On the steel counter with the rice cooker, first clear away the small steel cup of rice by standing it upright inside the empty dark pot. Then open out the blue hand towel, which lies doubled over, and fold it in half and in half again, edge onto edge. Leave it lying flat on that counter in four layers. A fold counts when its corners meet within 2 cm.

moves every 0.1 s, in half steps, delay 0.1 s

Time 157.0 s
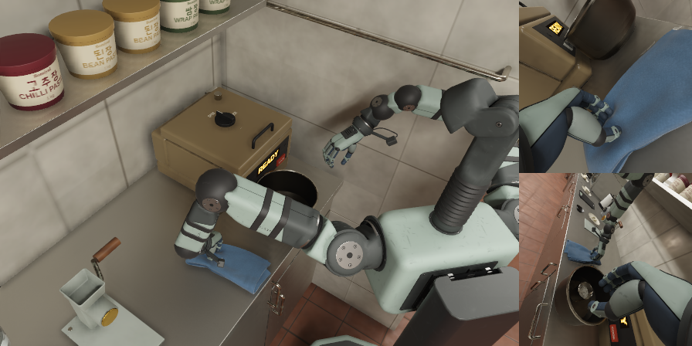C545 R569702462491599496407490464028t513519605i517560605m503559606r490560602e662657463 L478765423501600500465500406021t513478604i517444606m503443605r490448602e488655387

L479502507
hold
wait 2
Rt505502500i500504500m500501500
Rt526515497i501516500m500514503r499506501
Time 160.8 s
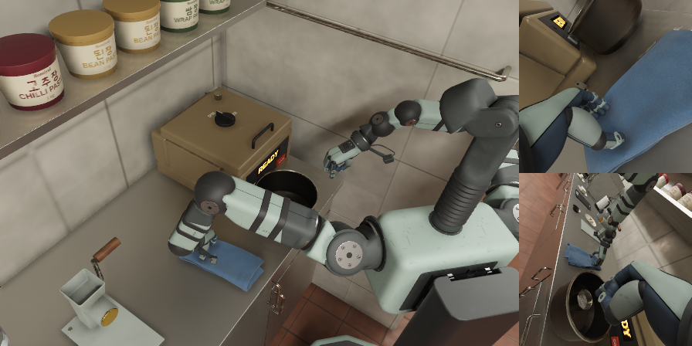C545 R565708454483599498408483465000t518537568i514540605m505537563r492534556e664663464 L474765424500600500465500406047t512490605i517431605m503431605r490429601e487657386

Lr500502501
R500500498 Lt501492499i500503500m500501500r500503501
R478506487500502502500 Lt502477497i500512499m500506499r500505500
R454514473502506502500 Lt503464491i500520497m500511499
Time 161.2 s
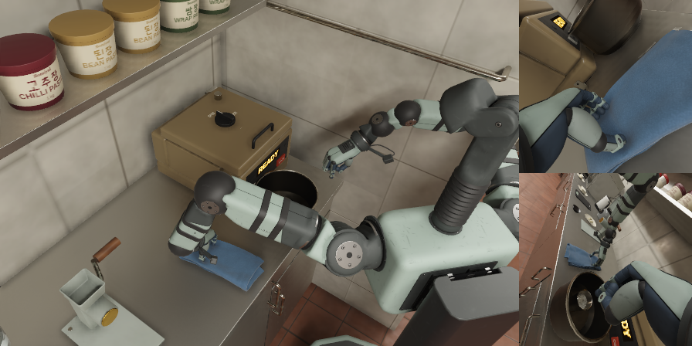C545 R563708453482598499408483466000t518537568i514540605m505537563r492534556e662663464 L474765425500600500465500406040t513485603i517432605m503431604r490432602e487657386

R441520463502508504500 Lt503464487i500522495m500512498r500504500
R437524460503508506500 Lt502480493i500514497m500509499r500506500
R438532453503508508500e439526499 Lt501494499i500509499m500506500r500508500
R443540447503506510500e441534499 Lt500500501i500506500m500503500r500507500
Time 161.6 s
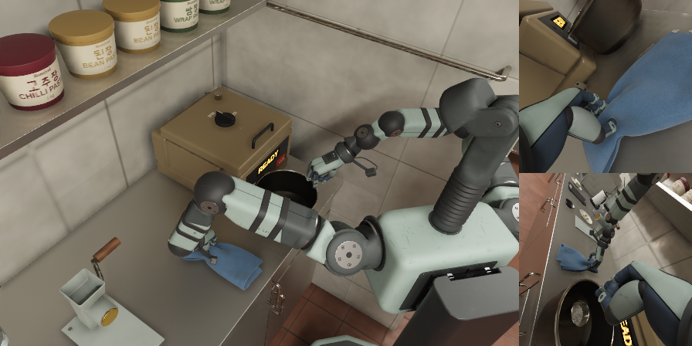C545 R551713446480598501406481470000t518537568i514540605m505537563r492534556e653664464 L474765424501600500465500406013t514466600i518441604m503440604r490438602e487657386

R448548436506506513500e441544497 Lt499502501i500505499m500503500r500506500
R451554432506506515500e445546495 Lt499502501i500504499m500502500r500505500
R453560427506506517500e444550491 L502500498t499502501i500502500
R455558429506504517500e442556487 Lt499503501
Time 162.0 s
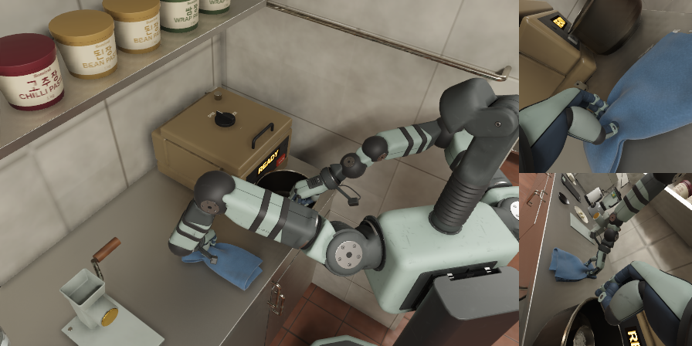C545 R538724433471596506407473474000t518537568i514540605m505537563r492534556e640672464 L474765425500600500465500406016t514471603i518443604m503442604r490445602e487657386

R459560433506504515500e446564485 Li500501500
R463558442506504515500 Lt499502501m500500501
R470556451506502513500 Lt500502501i499500500
R477552459503500512500
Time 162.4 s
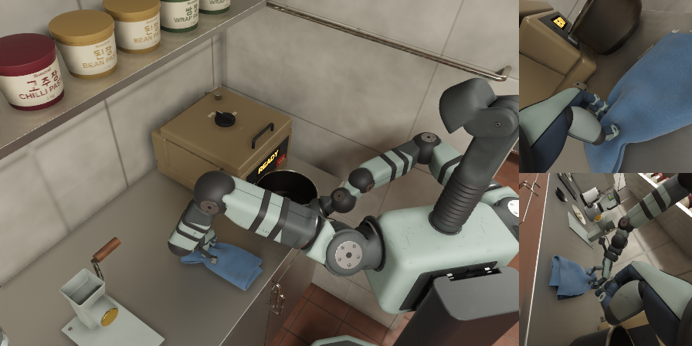C545 R528737420461591511410464475000t518537568i514540605m505537563r492534556e629685460 L474765425500600500465500406019t513475604i518443605m503442605r490446602e487657386

R479552462504500514500 Lr500501500
R479554464504500514500e477558477 Li501500500r500502500
R479554464503500512500e476560473
R481554464503500512500
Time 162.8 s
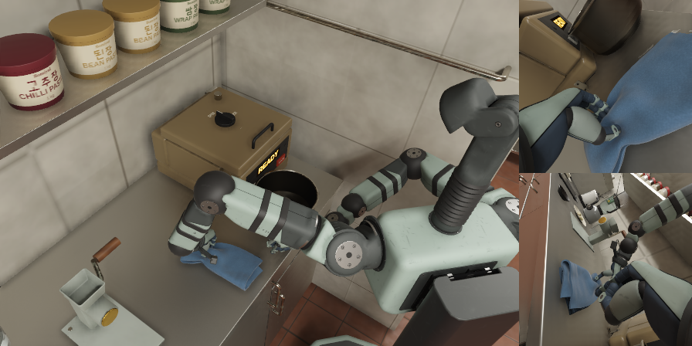C545 R523748412453587513414457474000t518537568i514540605m505537563r492534556e623696456 L474765425500600500465500406021t513476604i517442605m503442605r490447602e487657386

R484550466503500512500e480556468
R486544471503500512500e490560469
R492528481e495544478
hold
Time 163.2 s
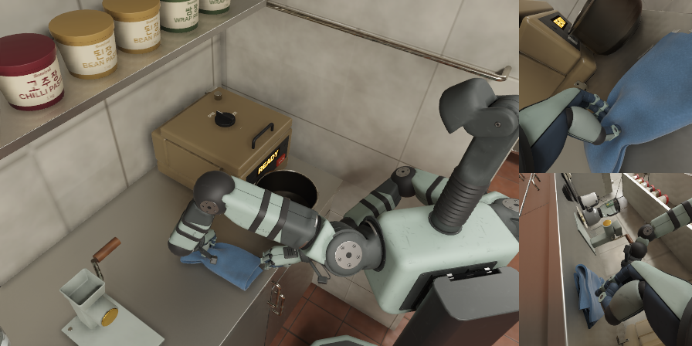C545 R519759406446583515417451473000t518537568i514540605m505537563r492534556e619708450 L474765425500600500465500406021t513476604i518442605m503442605r490447602e487657386

hold
hold
R499508506e501510496
R494518513e503518492 Lt500501500r500499500
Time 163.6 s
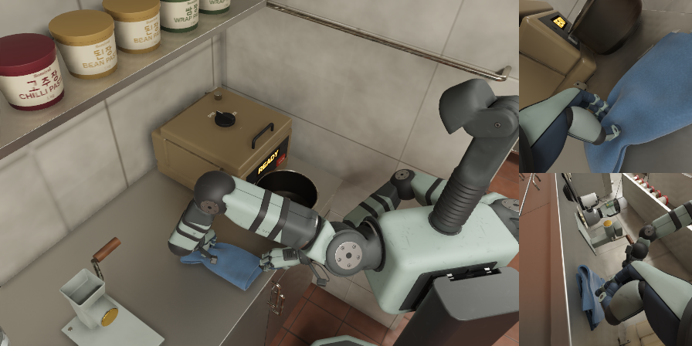C545 R518760407446583515417451473000t518537568i514540605m505537563r492534556e619711449 L474765425500600500465500406021t513476604i518442605m503442605r490447602e487657387

R490520515e501516492 Lt499505500i500497500m500497500r500494500
R490518515e497510492 Lt499504500i500499500m500499500
R493514509e497508492 Lt500507500i500496500m500496500r500492500
R497510504 Lt500510500i500492500m500492500r500490500
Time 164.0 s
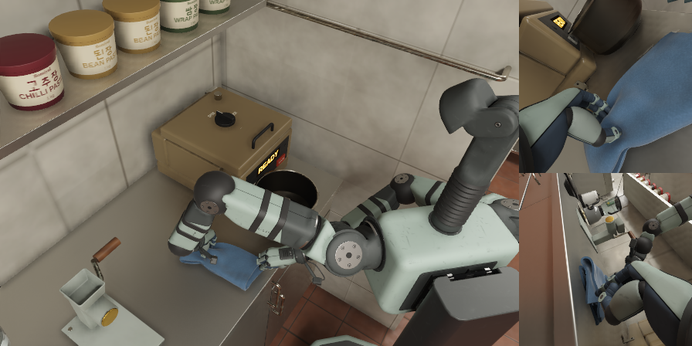C545 R516764410446583515417451473000t518537568i514540605m505537563r492534556e619713448 L474765425500600500465500406025t513479604i518441605m503441605r490442602e487657386

Lt500514500i500487500m500487500r500489500
Lt500515500i499486500m500486500r500491500
Lt500512499i499489500m500489500r500494500
Lt500509499
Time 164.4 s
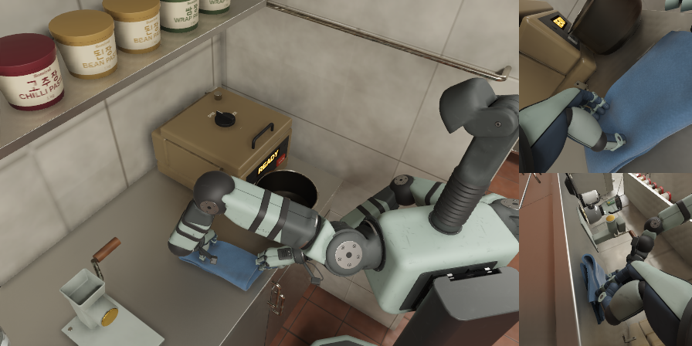C545 R515765410446583515418450473000t518537568i514540605m505537563r492534556e619714447 L474765424500600500465500406051t512492604i517429605m503429605r490431602e487657386

hold
Lt501491500i500505500m500501500r500503500
R502500500 Lt502472497i500516499m500508499
R502502500 Lt503457490i500525497m500513499
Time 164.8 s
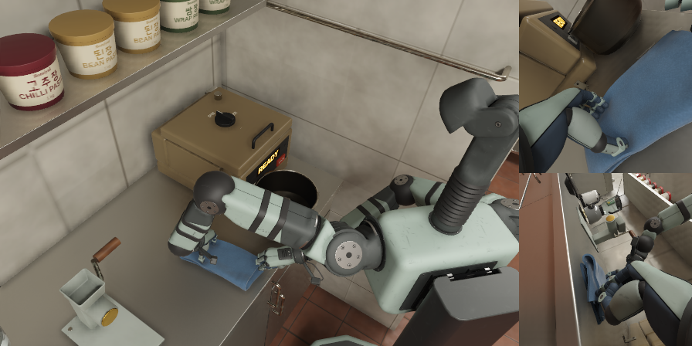C545 R515765410446583515418450473000t518537568i514540605m505537563r492534556e619714447 L474765424500600500465500406053t513493604i517427605m503426605r490430602e487657386

R502504498e503514496 Lt503462487i500523495m500514498r500503500
R502506498e507520493 Lt502479492i500516496m500512498r500506500
R504506500e505518493 Lt500493498i500512498m500508499r500509500
R504506500e503512496 Lt500500501i500508499m500505500r500510500
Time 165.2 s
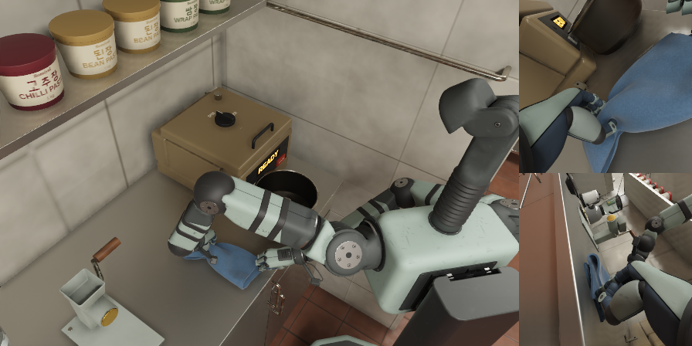C545 R515766410445582515418450473000t518537568i514540605m505537563r492534556e620717446 L474765425501600500465500406014t514467601i517441604m503440604r490437602e487657386

R502506498e500508496 Lt499502502i500506500m500504501r500508500
R502506500e498504496 Lt499502502r500506500
R502506500e500502496 Lt499502501i501504500r500504500
R502506498e500504496 Lr500504500
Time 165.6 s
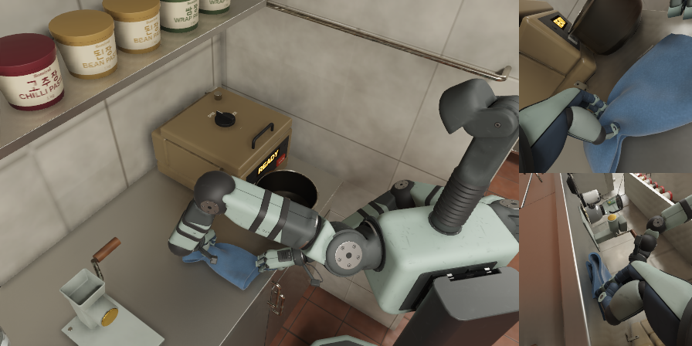C545 R515768410445582515418450473000t518537568i514540605m505537563r492534556e621718445 L474765425500600500465500406018t514473604i517443605m503442605r490445603e487657386

R502504498 Lt499500500
R502504498 Lt499500500i500502500
Lt499500500i500501500
R502498498 L502498498t499500500
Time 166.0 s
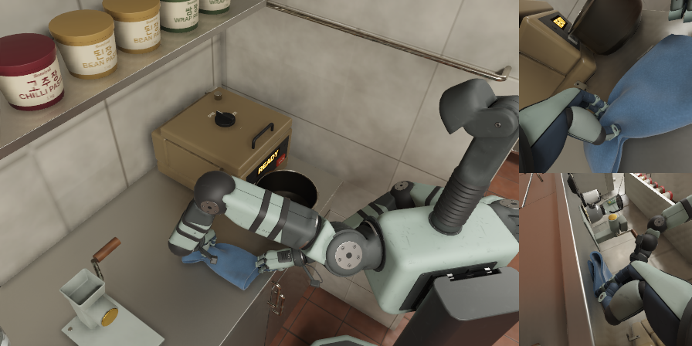C545 R515768410445582515418450473000t518537568i514541605m505537563r492534556e621719445 L474765425500600500465500406019t514475604i518443605m503443605r490447603e487657386

Lt499500500
hold
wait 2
R502500500
hold
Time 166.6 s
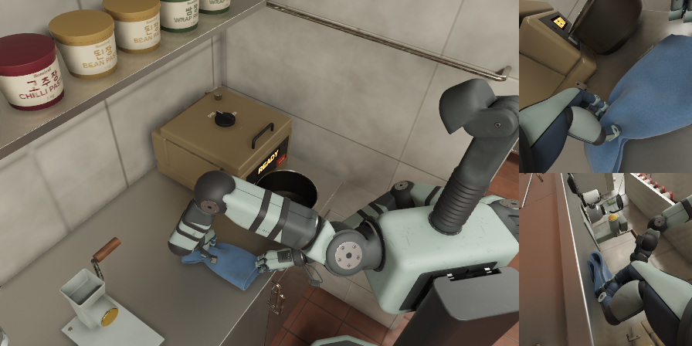C545 R515768410445582515418450473000t518537568i514541605m505537563r492534556e621718445 L474765425500600500465500406020t513476604i518443605m503443605r490447603e487656386

Lt499503501i500497501m500496501r500497501
Ri500499500 Lt499517502i500485502m500484502r499484503
Lt499530500i500475500m500472501r500468501
Lt500530498i500474498m500475501r500474500
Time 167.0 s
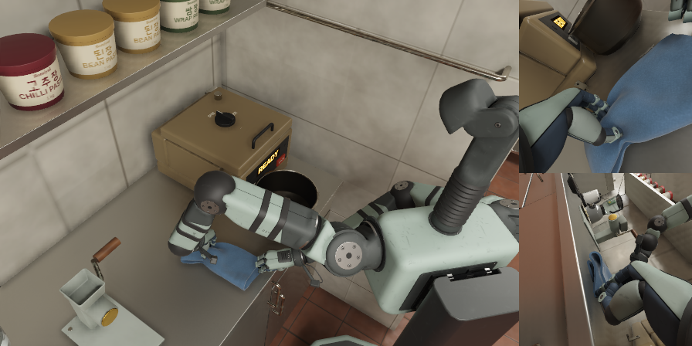C545 R515768410445582515418450473000t518537568i514541605m505537563r492534556e621718445 L474765424500600500465500406048t512490606i518430607m503429607r489432606e487656386

Lt500525495i500477495m500477497r501478497
Lt501518494i500482494m500483496r501482494
Lt500506498i500488495m500488496r500490497
Lt500499501m500493498r500498499
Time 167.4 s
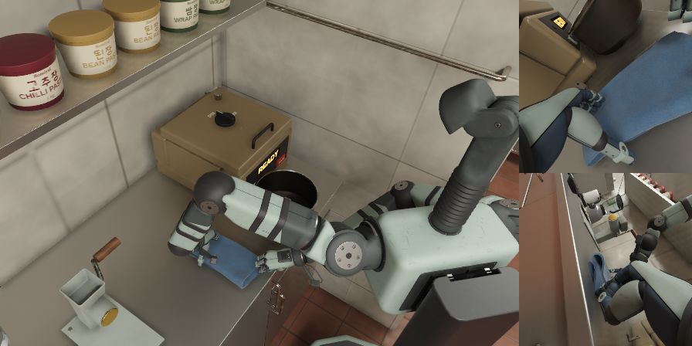C545 R515768410445582515418450473000t518537568i514541605m505537563r492534556e621718445 L474765424501600500465500406080t513515602i518407602m503407604r490408602e487657386

Ri500499500 Lt500495502i500503502m500497500r500503501
Li500506504m500500501
Ri500498499 Li500507503m500502501r500502501
Lm500504501
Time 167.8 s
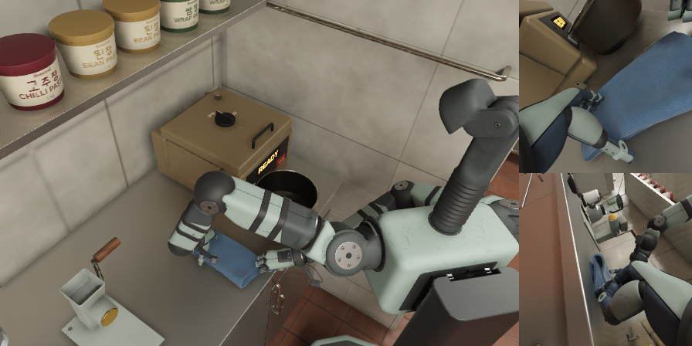C545 R515768410445582515418450473000t518537568i515539604m505537563r492534556e621718445 L474765425501600500465500406080t513511603i518410603m503404604r490409602e487657386

Ri500499500 Li500502501m500504501
Li500502501m500505501
Lm500505502
Lm500505501
Lm500504501
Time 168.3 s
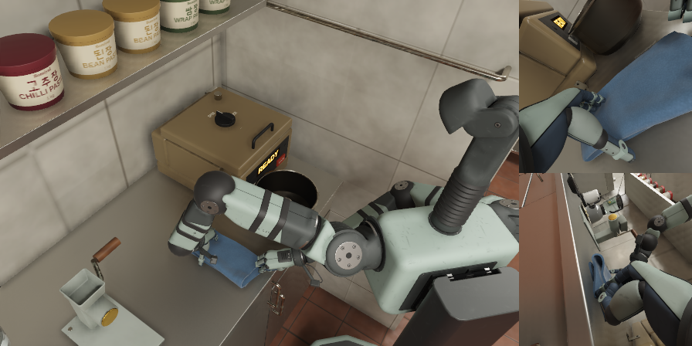C545 R515768410445582515418450473000t518537568i515540604m505537563r492534556e621718445 L474765425500600500465500406080t513510603i518411604m503408605r490410602e487657386

Ri500501500
Ri500501500 Lm500503501
hold
Ri500499500 L502498500
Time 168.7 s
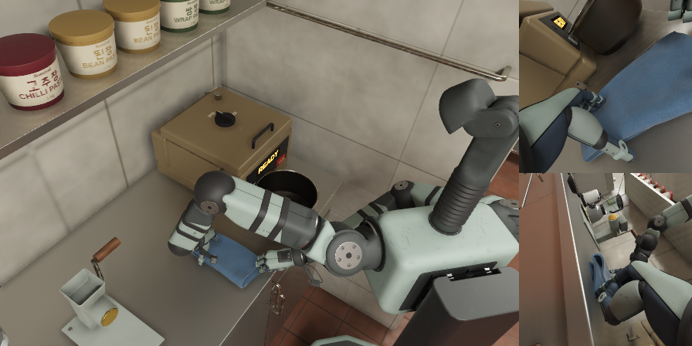C545 R515768410445582515418450473000t518537568i514541604m505537563r492534556e621718445 L474765425500600500465500406080t513510603i518412604m503411606r490410602e487657386

Ri500497499 L502494500
Ri500498499 L502486498i500499499
Ri500499500 L502476498i500499500m500501500
Ri500499500 L514464496494500503500
L533452490485500506500m500499499
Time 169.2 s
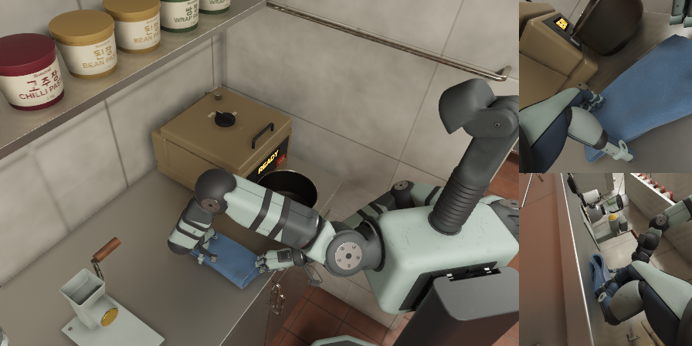C545 R515768410445582515418450473000t518537568i514540604m505537563r492534556e621718445 L474762424500600500465500406080t513510603i518411604m503412606r490410602e488654387

Ri500499500 L553452485475502511500m500498499
L566466482467502512500
L574480477465500512500m500499500
R502500498 L575490474465500512500
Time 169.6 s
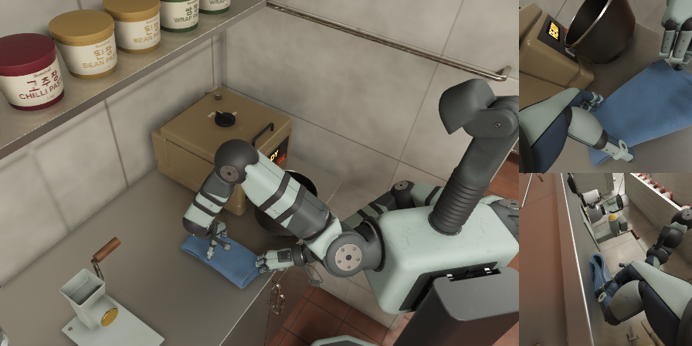C545 R515768410445582515418450473000t518537568i514540605m505537563r492534556e621718445 L483754421493598484465482408080t513510603i518411604m503411605r490410602e500640397

L567496475471500512500
L560504478477500509500
L540506485486500504500
L517504492494500501500
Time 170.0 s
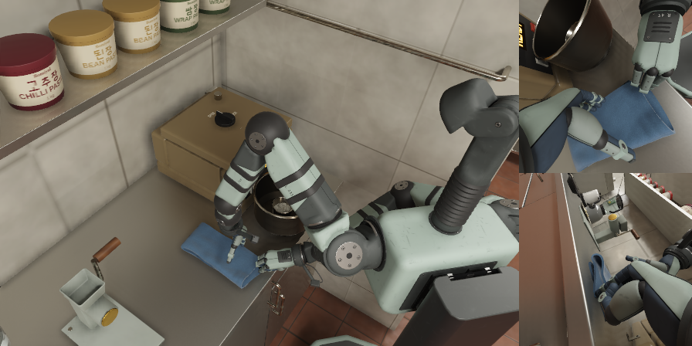C545 R515768410445582515418450473000t518537568i514540604m505537563r492534556e620718445 L498753415485591462468459415080t513510603i518411604m503410605r490410602e515634410

L504500498
hold
Ri500501500
L502500502500504500500
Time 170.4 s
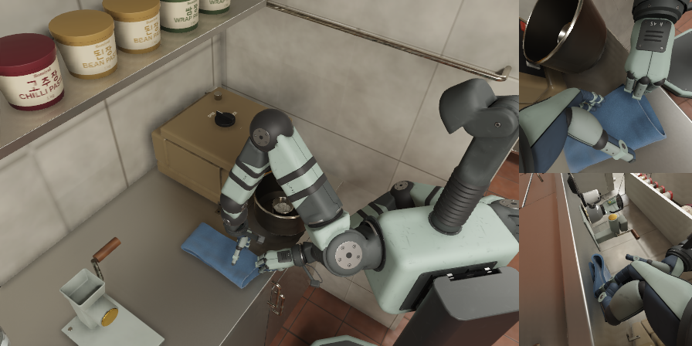C545 R515768410445582515418450473000t518537568i515540604m505537563r492534556e620718445 L499753415485591461468458415080t513510603i518411604m503410605r490410602e515634411

L500504504500508500500
Ri500502501 L500506504500510500500
L501508506500512500500
L501508506500512500500
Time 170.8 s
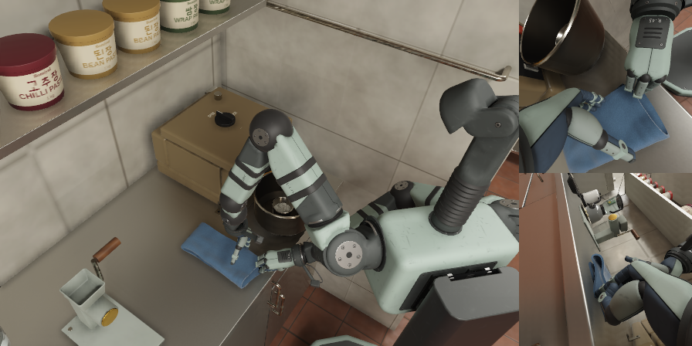C545 R515768410445582515418450473000t518537568i515540604m505537563r492534556e620718445 L499754416483591461464458417080t513510603i518411604m503410605r490410602e515635411

L501508506500512500500
L501506506500512500500
Ri500499500 L501506506500514500500
L501506506502514500500
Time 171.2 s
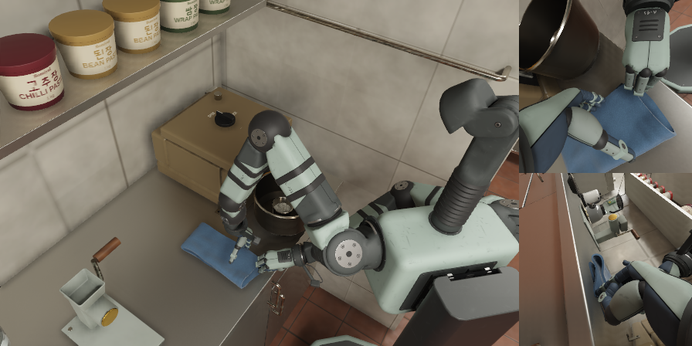C545 R515768410445582515418450473000t518537568i515541605m505537563r492534556e621718445 L498757418479591463456458421080t513510603i518411604m503410605r490410602e514637414

L500508504502510502500
L502508500500504502500
Ri500498499 L502508498
L502508500
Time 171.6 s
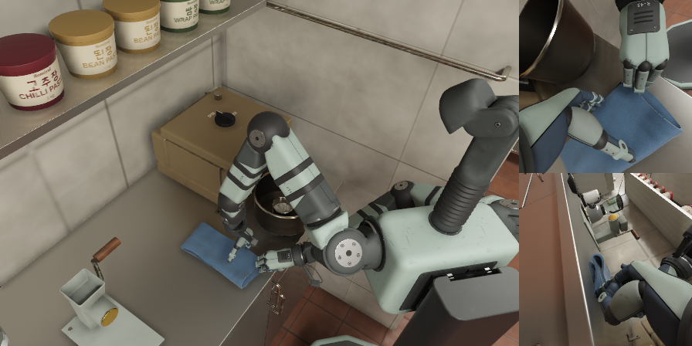C545 R515768410445582515418450473000t518537568i515541605m505537563r492534556e620718445 L498758419477591465451458424080t513510603i518411604m503410605r490410602e514638415

L502508500
L502508498
L502508498
L502508498
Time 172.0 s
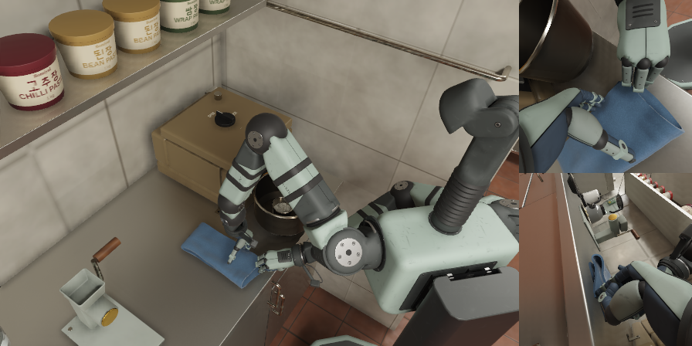C545 R515768410445582515418450473000t518537568i514540604m505537563r492534556e620718445 L498761419477591465451458424080t513510603i518411604m503411605r490410602e512641416

L502508498
L502498498
Ri500498499 L502496498m500499500
Lr499500499
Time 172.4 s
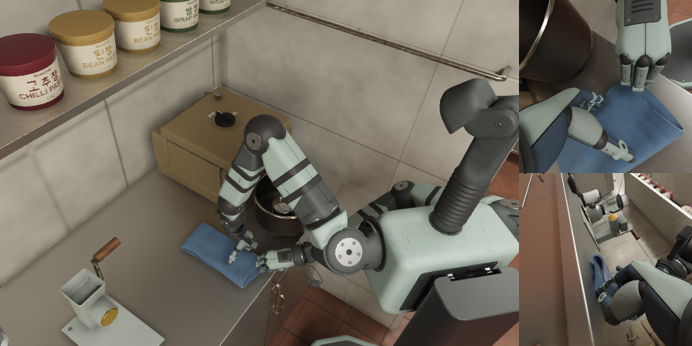C545 R515768410445582515418450473000t518537568i514540604m505537563r492534556e620718445 L498761419477591465451458423080t513510603i518411604m503411605r490410602e512641415

Li500499500m500499500
Ri500498499
Lm500498500
Ri500497499
Ri500496499 Lr500500501
R502500500i501495498
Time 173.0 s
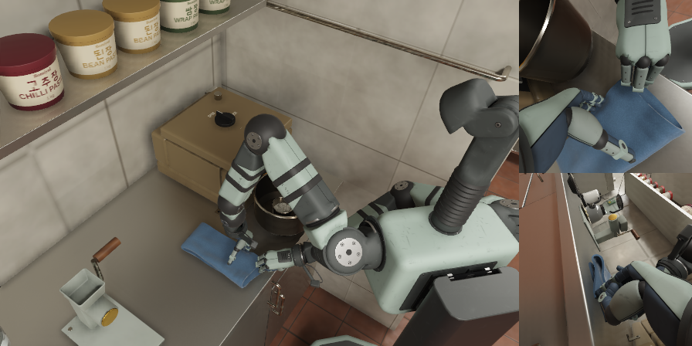C545 R515768410445582515418450473000t518537568i515540604m505537563r492534556e620718445 L498761419477591465451458423080t513511603i518411604m503411605r489410602e512641416

R502502504i501495497 Li500498499
R503502508i501495497
R505502509
R506502513i501496498
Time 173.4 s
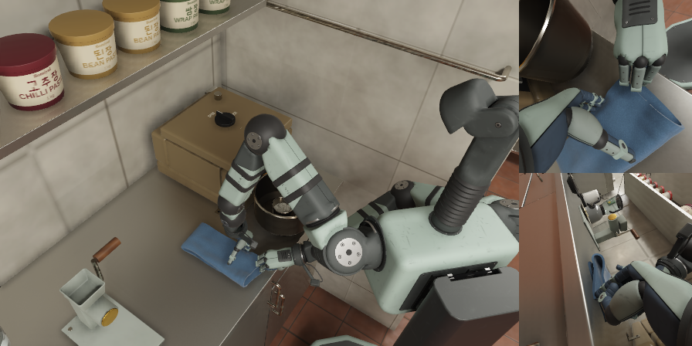C545 R515768411445582515418450473000t518537568i515536602m505537563r492534556e621718445 L498761419477591465451458423080t513510603i517412605m503411605r489410602e512641416

R506502515i501495498 Lm500498500
R508502517i501494498 Li501497499r501500499
R508502517i501494498 Li501496499
R508502515i501494497
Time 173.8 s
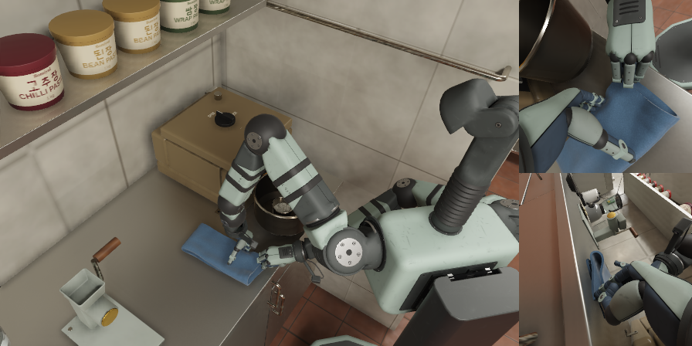C545 R517768414445582515418450473000t518537568i516534602m505537563r492534556e622717447 L498761419477591465451458423080t513510603i518411604m503410605r490410602e512641416

R506502515
R506500513 Lr500500501
R505500511i500498499
R505502507
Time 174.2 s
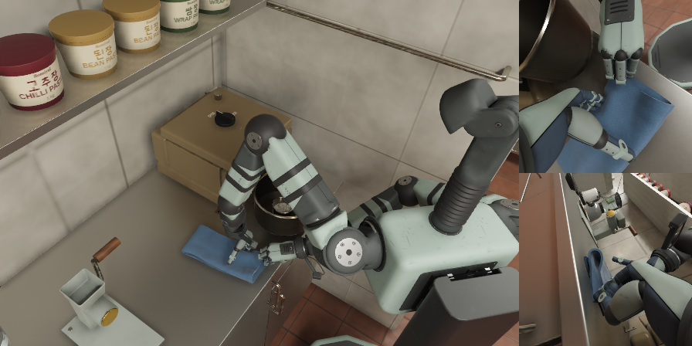C545 R517768417445582515418450473000t518537568i516531600m505537563r492534556e624716449 L498761419477591465451458423080t513511603i518409603m504410605r490410602e512641416

Li500501500
Lm499498500r499500500
hold
Ri500497499 Li500501501
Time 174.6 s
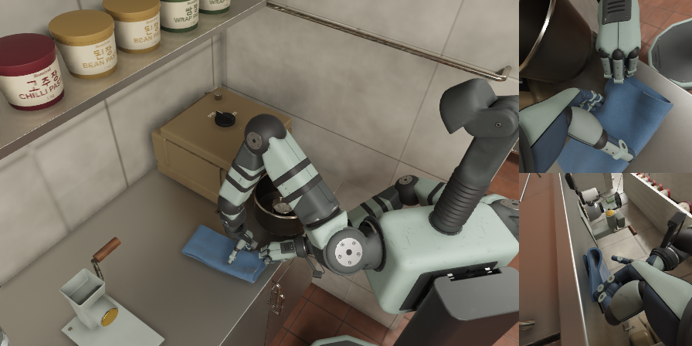C545 R518767418445582515418450473000t517537568i517531601m505537563r492534556e624716449 L498761419477591465451458423080t513510603i518410603m503410605r490410602e512641416

Ri499500500 Lr500500499
Ri499499499 Li500502501
Ri499500499 Lm500498499
Ri500499499
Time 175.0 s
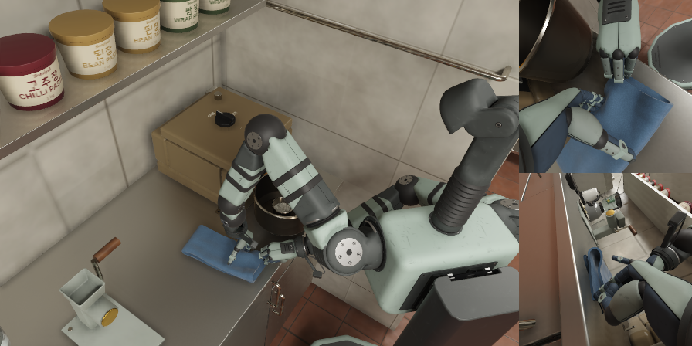C545 R518768418445582515418450473000t518537568i516532601m505537563r492534556e624716449 L498761419477591465451458423080t513510603i518410604m503410606r489410602e512641416

R504500503i499500500 Lr500500501
R507500507500502500500
R509502511500504500500
R509502511502504500500 Lm500499500
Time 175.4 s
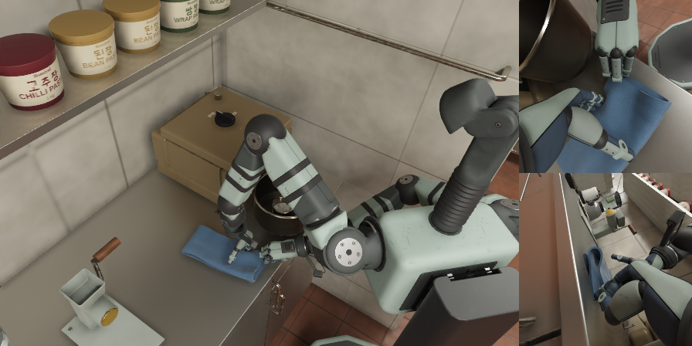C545 R518768419446583515417450474000t518537568i516534602m505537563r492534556e624716449 L498761419477591465451458423080t513510603i518411604m503410605r489410602e512641416

R509500511502504500500 Li500502500
R509500509
R509500509500504500500 Lr500500499
R509500509
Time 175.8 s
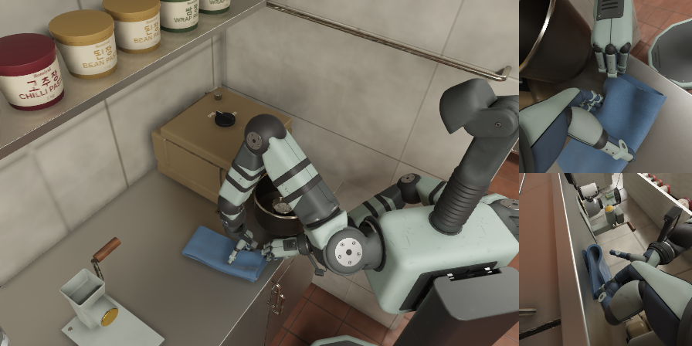C545 R520768421446582517417451475000t518537568i515534602m505537563r492534556e626716450 L498761419477591465451458423080t513510603i518412604m503410605r489410602e512641416

R507500505 Li500502500
Li500504501
Li500505502
R502500500 Li500506502r500500501
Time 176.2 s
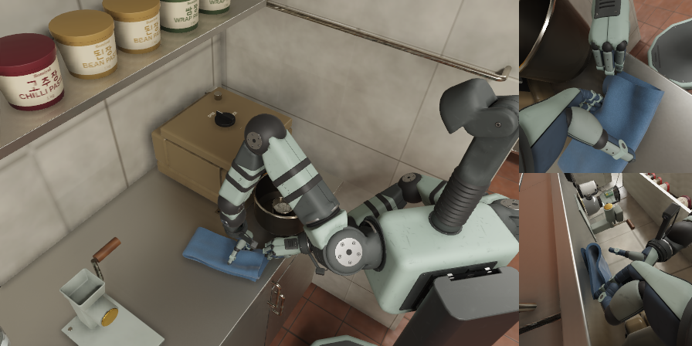C545 R521768422446583518416451476000t518537568i515534602m505537563r492534556e627716451 L498761419477591465451458423080t513510603i518413604m503410605r489410602e512641416

Li500507502
Li500507502m500499501
hold
Li500505501
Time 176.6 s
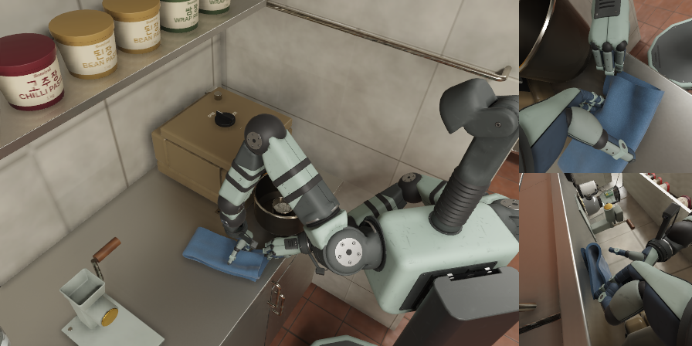C545 R521768422446583518416451476000t518537568i515534602m505537563r492534556e627716451 L498761419477591465451458423080t513511603i518417606m503411606r489410602e512641416

hold
L502498498m500498499
L500480498
L498456496
L504450483506492497500i499501500
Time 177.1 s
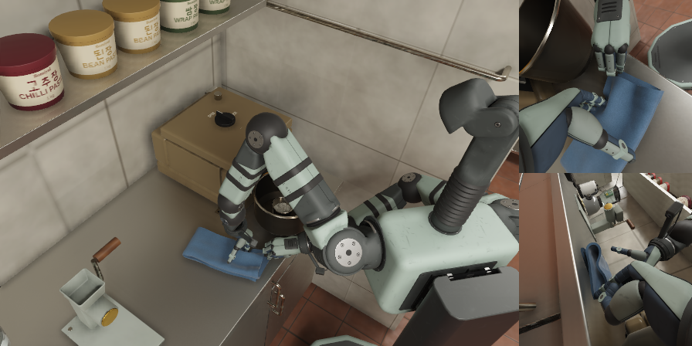C545 R521768422446583518416451476000t518537568i516534602m505537563r492534556e627716451 L497757419477591465451458424080t513511603i518421607m503409605r489410603e514637414

L516458464511484495500i500493499m500501500
L525478444517478492500i500490498
Ri499499499 L532496436519474490500i501491498
L533504437519474490500
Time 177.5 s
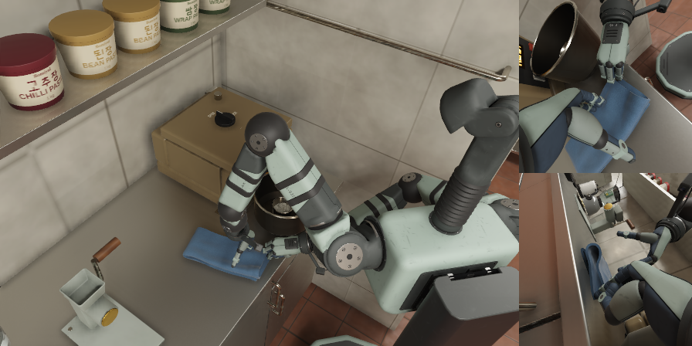C545 R521768422446583518416451476000t518537568i516534602m505537563r492534556e627716451 L502752408487595473462470413080t513511603i517413605m504410605r489410603e509632401

Ri499499500 L529504444515478492500
L524506451509486495500
L519510457504492498500
L510508470
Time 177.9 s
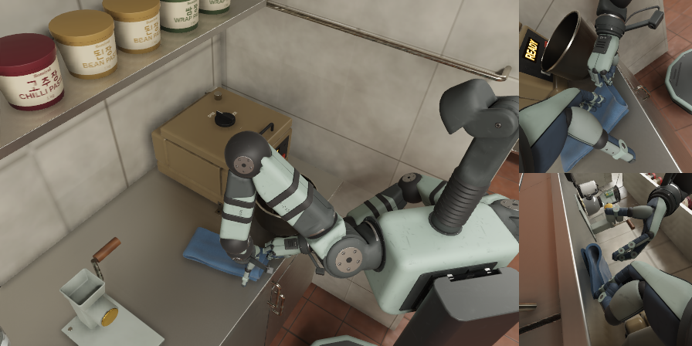C545 R521768422446583518416451476000t518537567i515535603m505537563r492534556e627716451 L507753399494598479471478407080t513511603i518411604m504410605r489410603e503634392

Ri498500499
Ri498501499
Ri498500499
Ri498501500
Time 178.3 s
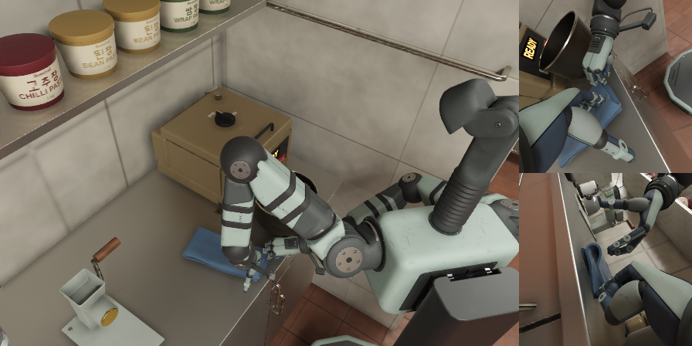C545 R521768422446583518416451476000t518537568i515536602m505537563r492534556e627716451 L507754397494598479472479406080t513511603i518411604m504410605r489410603e501635390

R502500498i498500500 L502506500
Ri499499499 L500514504502500500500
Ri499497499 L500518504
Ri500497499 L502514500
